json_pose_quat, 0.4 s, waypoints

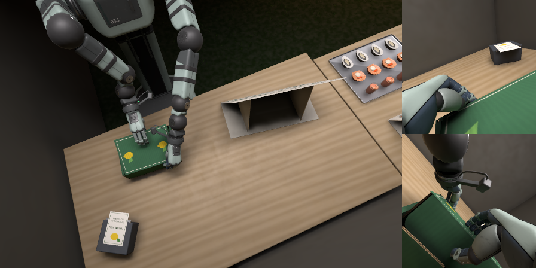R 546 -94 897, 37 -3 -93, 92 -8 37, 49, tips 13 9 104, 18 70 105, 3 70 105, -10 70 102. L 678 -56 848, 5 -56 -83, -100 2 -7, 0, tips 10 -55 97, 17 -37 103, 3 -37 102, -11 -39 102. Base. Camera 942 61 1732, -36 7 -93, 35 93 -6
{"right": {"position": [0.546, -0.094, 0.897], "rotation": [0.139, 0.722, 0.665, 0.130], "gripper": 0.049, "thumb": [0.013, 0.009, 0.104], "index": [0.018, 0.070, 0.105], "middle": [0.003, 0.070, 0.105], "ring": [-0.010, 0.070, 0.102]}, "left": {"position": [0.678, -0.056, 0.848], "rotation": [0.186, 0.660, -0.691, 0.230], "gripper": 0.000, "thumb": [0.010, -0.055, 0.097], "index": [0.017, -0.037, 0.103], "middle": [0.003, -0.037, 0.102], "ring": [-0.011, -0.039, 0.102]}, "base": [0.000, 0.000, 0.000]}

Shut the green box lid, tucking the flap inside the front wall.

{"right": {"position": [0.543, -0.092, 0.887], "rotation": [0.160, 0.717, 0.662, 0.150], "gripper": 0.034, "thumb": [0.014, 0.012, 0.105], "index": [0.018, 0.069, 0.105]}, "left": {"position": [0.677, -0.057, 0.848], "rotation": [0.186, 0.660, -0.691, 0.229], "thumb": [0.017, -0.069, 0.087], "index": [0.015, -0.020, 0.094], "middle": [0.004, -0.034, 0.099], "ring": [-0.011, -0.038, 0.102]}}
